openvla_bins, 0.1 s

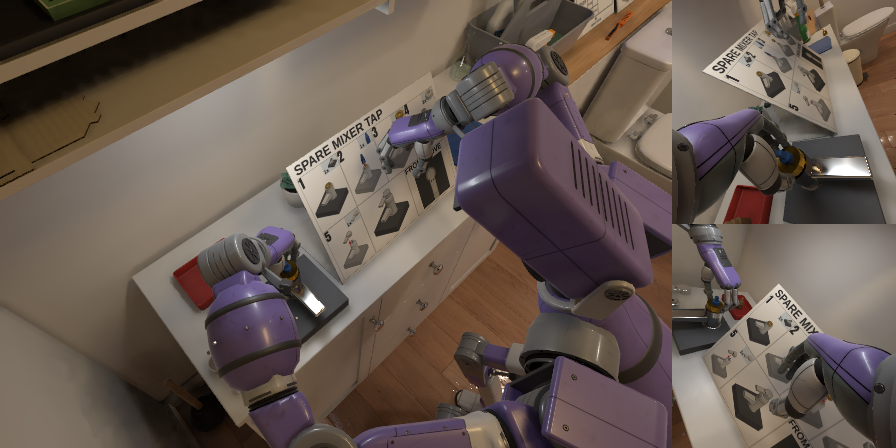R 134 -111 820, 2 58 82, -95 -25 20, 38, tips 15 20 125, 24 73 125, 6 73 126, -10 41 66. L -102 88 803, 1 57 82, -32 78 -54, 32, tips 11 -24 123, 24 -73 125, 5 -69 124, -10 -43 56. Camera 825, -2 -57 -82

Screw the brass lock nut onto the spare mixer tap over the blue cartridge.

128 128 128 128 128 128 101 128 128 128 128 128 128 128 128 128 128 128 128 128 128 128 128 133 134 44 128 128 128 128 128 128 128 128 128 128 128 128
